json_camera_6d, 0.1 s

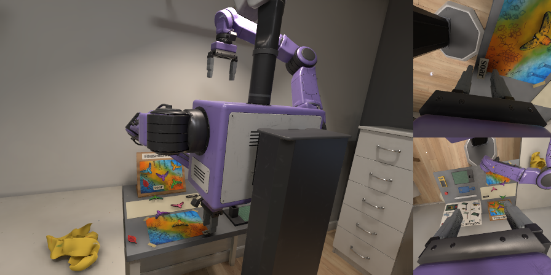R 60 -253 823, -8 98 20, -89 2 -45, 94. L 12 366 828, -8 98 20, -50 -22 84, 41. Base. Camera 560, 8 -98 -21
{"right": {"position": [0.060, -0.253, 0.823], "rotation": [0.441, 0.219, -0.870, -0.894, 0.020, -0.448], "gripper": 0.094}, "left": {"position": [0.012, 0.366, 0.828], "rotation": [-0.863, 0.032, -0.504, -0.498, -0.216, 0.840], "gripper": 0.041}, "base": [0.000, 0.000, 0.000]}

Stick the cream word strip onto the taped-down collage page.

{"right": {"position": [0.059, -0.253, 0.823], "rotation": [0.441, 0.218, -0.870, -0.894, 0.020, -0.448], "gripper": 0.094}, "left": {"position": [0.010, 0.385, 0.831], "rotation": [-0.864, 0.032, -0.503, -0.497, -0.218, 0.840], "gripper": 0.041}, "base": [0.000, 0.000, -0.001]}
